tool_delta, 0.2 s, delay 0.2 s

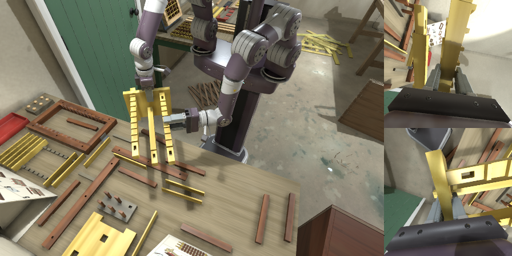R -178 578 692, 0 100 0, 19 0 -98, 22. L -86 567 520, -98 1 -19, 0 -100 -1, 35. Base. Camera 845, 1 75 66, 100 -2 0

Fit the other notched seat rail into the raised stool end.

R500500498499500500478 L490500500500500500465 B500500500
